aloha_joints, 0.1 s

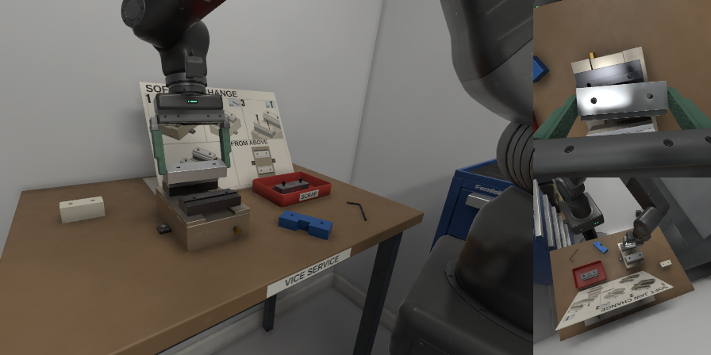R joints -22 43 76 9 74 -143, 527 159 131, -27 6 -96, 32 95 -3, 104. Torso joints 498. Camera 133 419 265, 62 -72 -31, -74 -67 7
[-0.389, 0.751, 1.334, 0.161, 1.288, -2.488, 0.94, 0.498]

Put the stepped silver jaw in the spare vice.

[-0.379, 0.734, 1.410, 0.178, 1.263, -2.629, 0.85, 0.498]
